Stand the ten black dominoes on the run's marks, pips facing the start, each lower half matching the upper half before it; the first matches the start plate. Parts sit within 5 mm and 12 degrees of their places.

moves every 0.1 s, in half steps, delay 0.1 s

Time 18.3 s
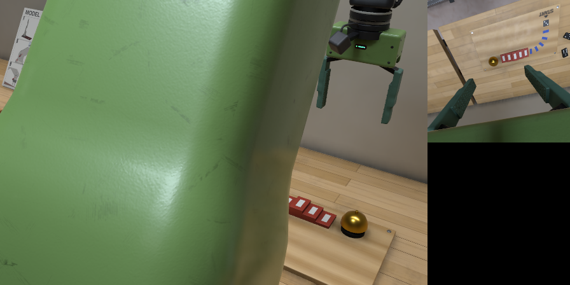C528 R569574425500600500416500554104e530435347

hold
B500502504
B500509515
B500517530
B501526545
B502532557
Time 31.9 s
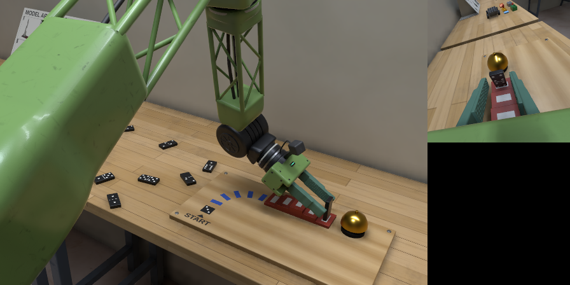C528 R570633434574547452445500416043e505496422

R466480521499500502500
R439474535493498508500
R412476548484498516500
R393482552478496524500
R384488554475494532500
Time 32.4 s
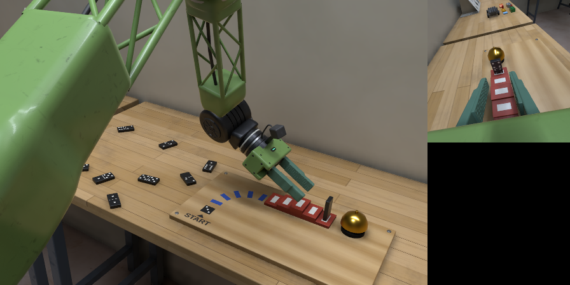C528 R557628441571549450447492416043e495493424

R381492551473494538500
R379496552474492542500
R379500552475490545500
R377500549477488545500
R377502549479484546500
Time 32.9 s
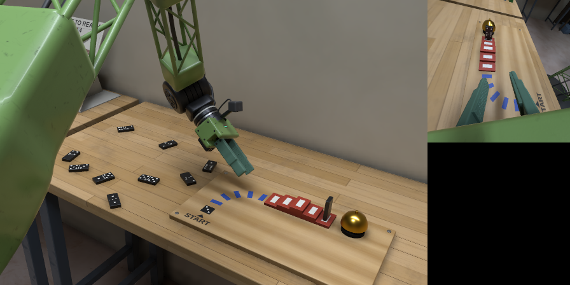C528 R522626457555560442465453419043e473492430

R377504549481482548500
R376506549482482551500
R377508549484480551500
R377510549487478555500
R377512549489476555500
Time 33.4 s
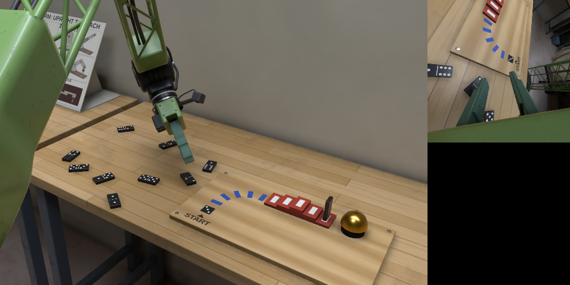C528 R488627470536570439506433426043e458495433

R377514549491474556500
R376514549493472556500
R377514549495472555500
R377516549499470556500
R378518548501470557500
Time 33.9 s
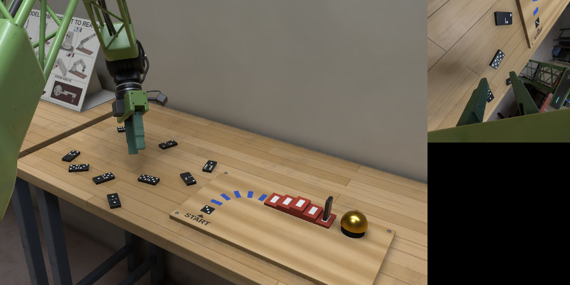C528 R455630483513579440556444439043e445502437

R379516546503468558500
R379514546505468556500
R383514545508468553500
R404510537509474545500
R426506527508480536500
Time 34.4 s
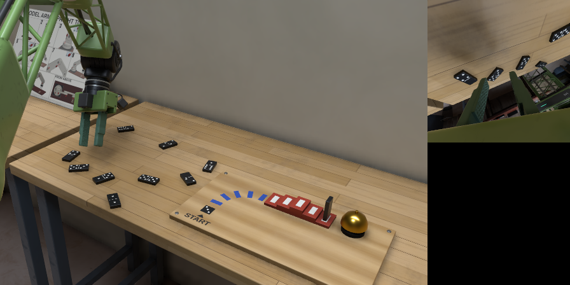C528 R423634496491582444591483461043e434511441

R452504518505488525500
R472504510504494514500
R488502505502496507500
R495500503
hold
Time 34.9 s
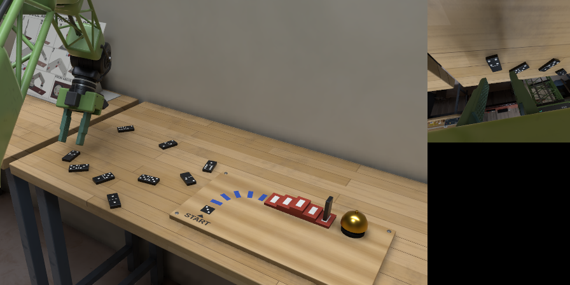C528 R414634499483582445595499469043e432513441

hold
hold
R500514500500500500491
R500528500
R499536502
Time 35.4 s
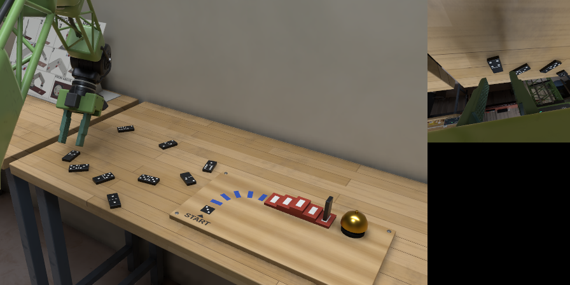C528 R413637499483582445595500469035e432515442

R500534500502502501500
R500526500
R500516500500500500500
R500510500
R500506500
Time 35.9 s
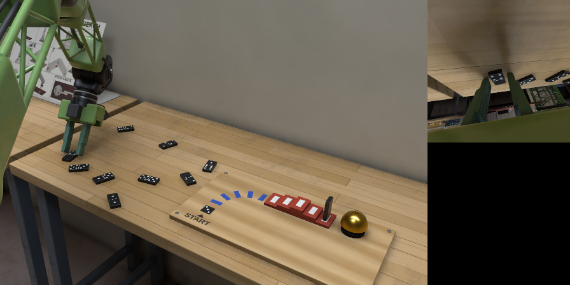C528 R413644499482582446595500469034e432519444

hold
R500500500500500500481
hold
R500500500
hold
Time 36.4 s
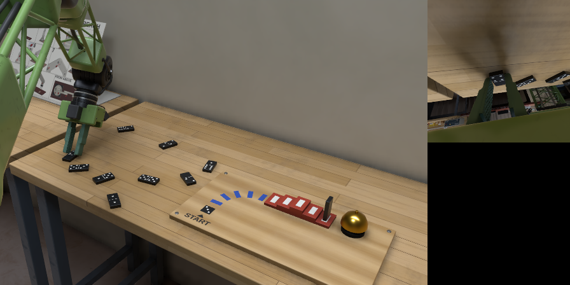C528 R413644499482582446595500469024e432520444

R500500500
R500492500
R500482500
R500470500
R500464500
R500466500
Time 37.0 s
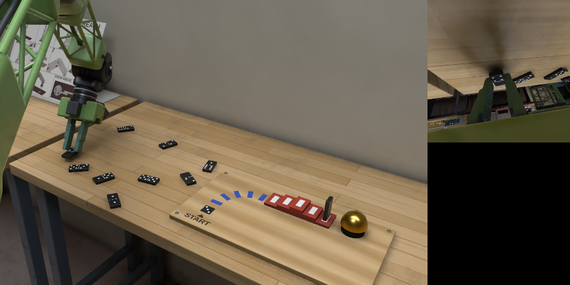C528 R413640499482582446595500469023e432517443

R500476500
R500488500
hold
hold
hold
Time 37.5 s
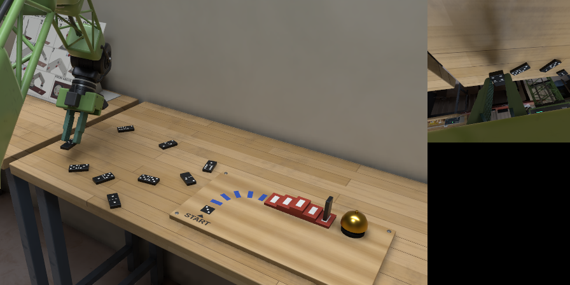C528 R413635499482582446595500469023e432513442

R505500497499502497500
R516498495498504493500
R543496484497512482500
R573494475495520469500
R601492465492526458500
R616490457493530450500
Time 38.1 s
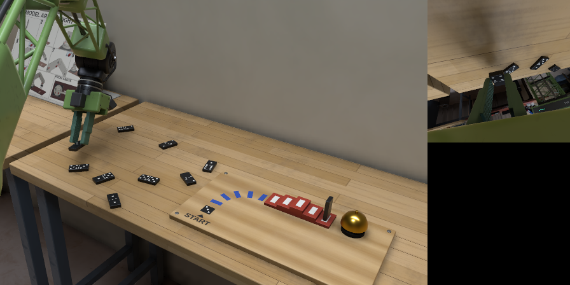C528 R425634495490583445589483458023e438508440

R624486451494532446500
R626484452497532444500
R626486452498532445500
R624484451501530444500
R624484451505530445500
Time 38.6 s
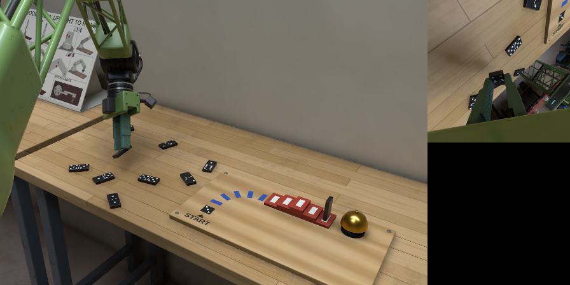C528 R458630482512580441555445437023e449499435

R624486451507528445500
R627484450511526447500
R624484451512526447500
R624486451514524450500
R624488451516522450500
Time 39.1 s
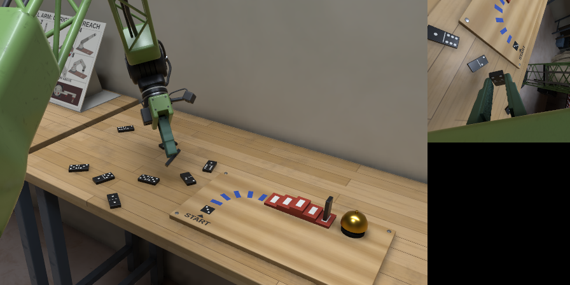C528 R488627470533574442511436424023e460492431

R624488451518522451500
R624488451521520452500
R624488451523518453500
R624488451525518455500
R624492451528516458500
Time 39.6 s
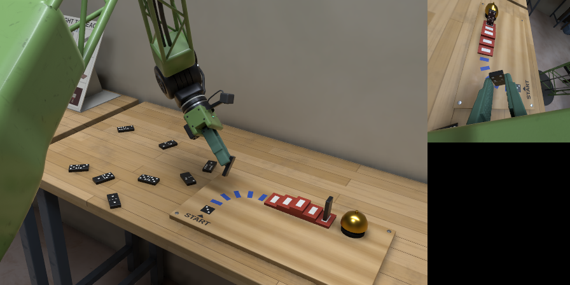C528 R525623456554565446466458416023e478486425

R623494449529514461500
R621498448530514463500
R614504450527512467500
R594518456520506477500
R565532466512502489500
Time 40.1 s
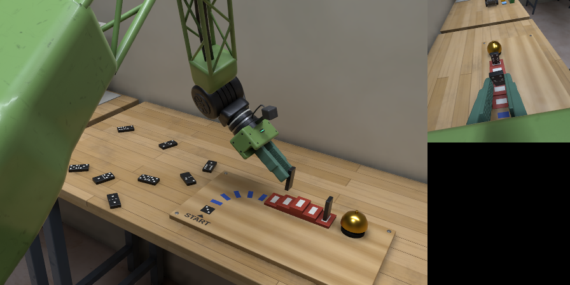C528 R556623442567558454447495415023e496485419

R539536477
R521532488501500498500
R508522494
R503514499
R500506500
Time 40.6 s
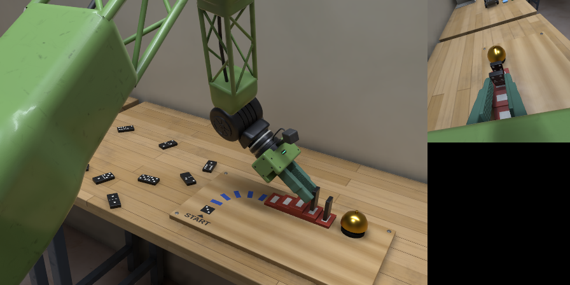C528 R564630438569557455446499416023e501490420

hold
R500502500
hold
hold
R500500500500500500519
hold
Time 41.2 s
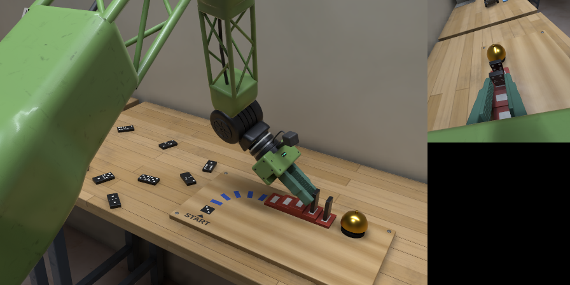C528 R564631438569557456447499416023e502491420

hold
hold
hold
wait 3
R497498501
R494494505
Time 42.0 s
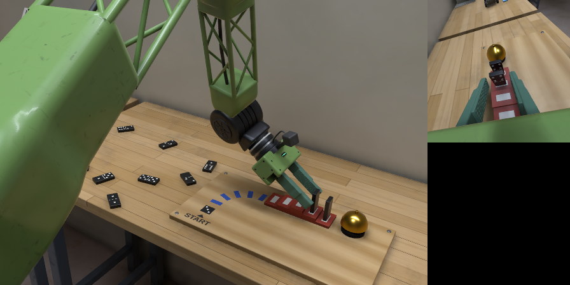C528 R564631438569557456447499416043e501491420

R484486512
R469478519502502501500
R444474533502506501500
R423478545504512499500
R403494553506522500500
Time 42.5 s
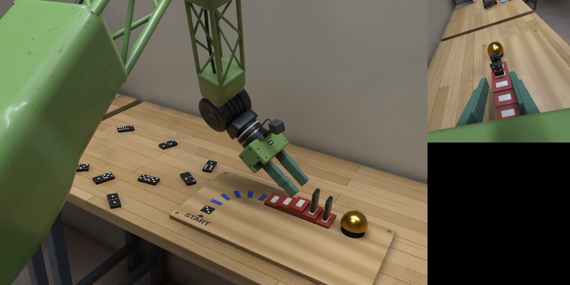C528 R552626445567558454443501418043e492488422

R394508557508528502500
R390518557510530503500
R388518557509530505500
R386520556508530507500
R385520558508530507500
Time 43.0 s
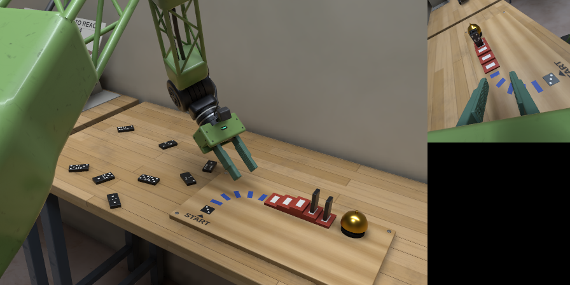C528 R522630460551564443423504436043e476495430

R388518557508530509500
R395518553505528510500
R415514542503522509500
R438512531504516508500
R460508519503510505500
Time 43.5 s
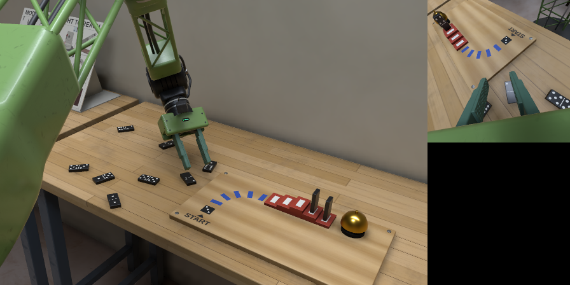C528 R497633473534570437411501454043e466503436

R476504511501506503500
R487502507
R495500503501502503500
hold
hold
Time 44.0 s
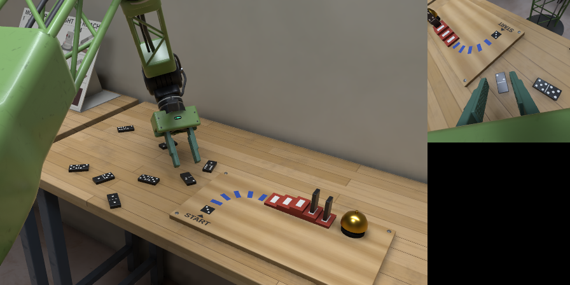C528 R494634475530571436410500457043e465504437

hold
R501514498500500500491
R501528498
R501536498
R500532500
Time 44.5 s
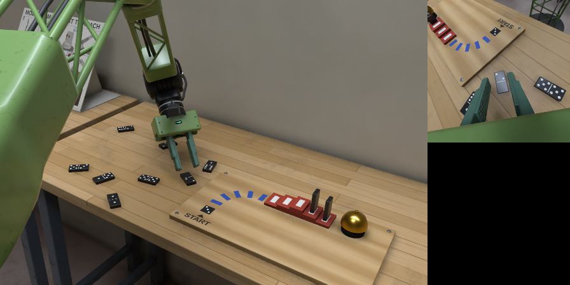C528 R494639474530571436410500457034e465508438

R500524500500498500500
R500516500
R500510500500500500500
R500506500
hold
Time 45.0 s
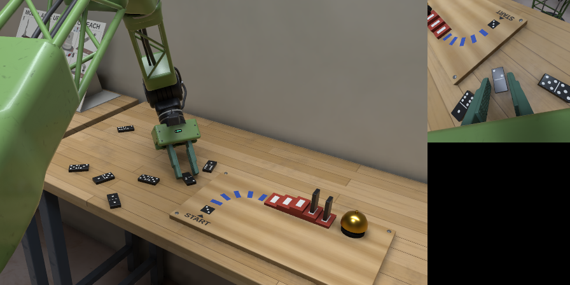C528 R494643474531571436410500457034e465511440

R500500500500500500481
hold
hold
hold
hold
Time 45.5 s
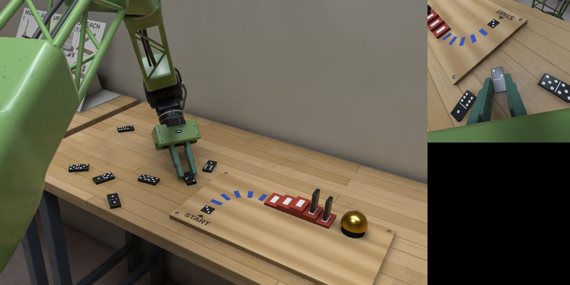C528 R494643474531571436410500457023e465511440

R500492500
R500482500
R500470500
R500464500
R500466500
R500474500
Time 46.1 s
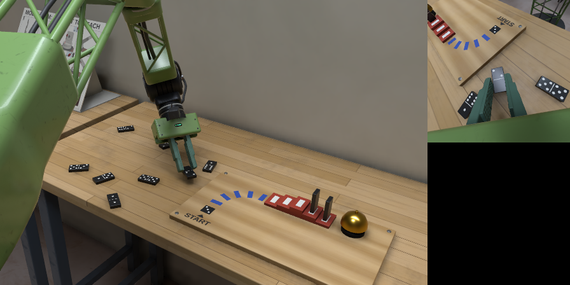C528 R494637474531571436410500457023e465507438

R500488500
hold
hold
R505500497501504496500
R510498495506510489500
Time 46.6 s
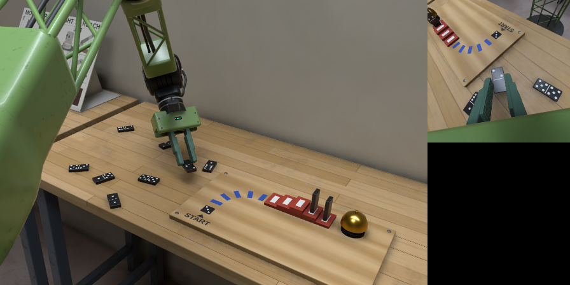C528 R494634474531571436410500457023e465504437

R525492487512520475500
R540488481521532460500
R549486478526540452500
R551486476528542450500
R551486476528542450500
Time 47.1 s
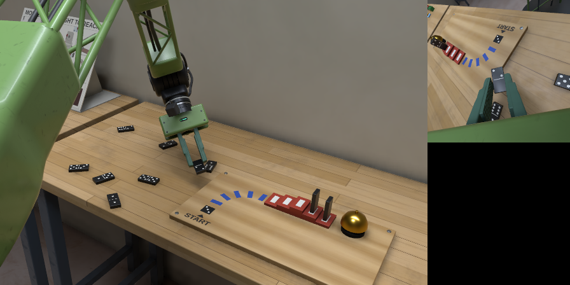C528 R502632471535570438407530480023e468500434

R552486474530542451500
R551486476532542451500
R551486476534542452500
R552488474536542453500
R550488474538542453500
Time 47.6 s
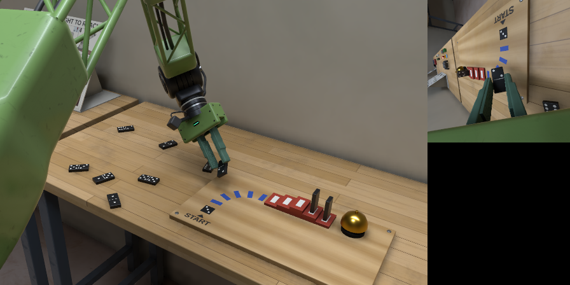C528 R517628463545569444436569534023e476492429

R550486476537542455500
R550488476539542458500
R551490476540540458500
R550488474542540459500
R550490476544542461500
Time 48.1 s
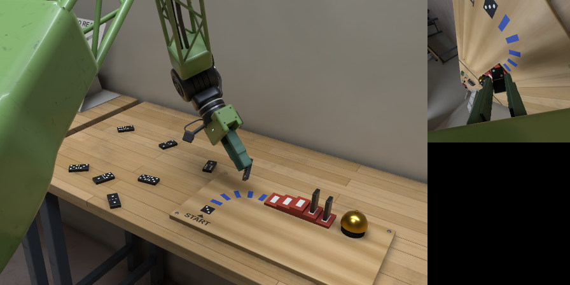C528 R531625456552569450486565575023e482486423

R550492474543542463500
R550490474543540463500
R550490476545540464500
R551494472546540468500
R553502471544538472500
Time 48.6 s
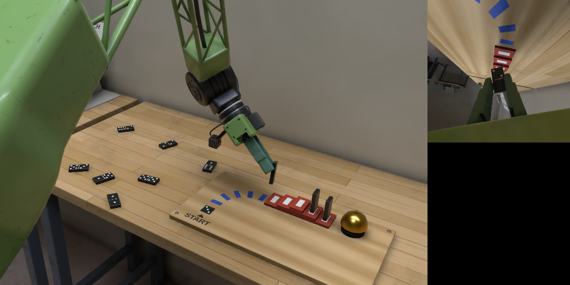C528 R545623449558569457536525590023e490480418

R554514469534530479500
R546524473521518488500
R534528479508508494500
R518526489
R508520496
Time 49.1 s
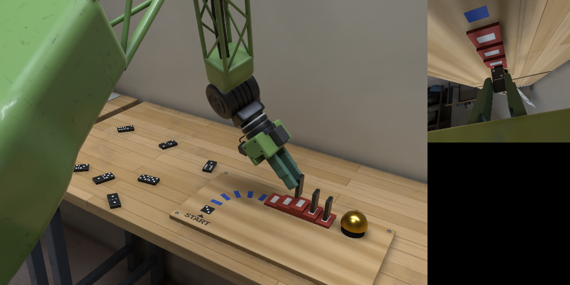C528 R556627442560570461554500584023e498482416

R503514499
hold
R500502500
hold
hold
R500500500500500500519
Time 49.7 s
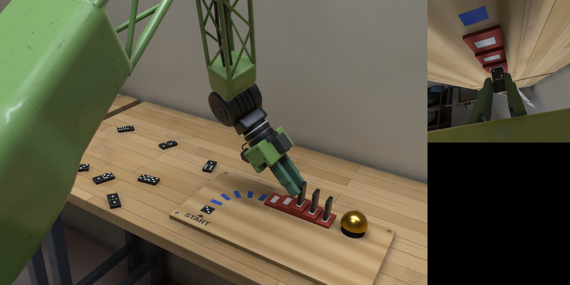C528 R557630442560570461554501584023e499484417

hold
hold
hold
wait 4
R497498501
R495494503
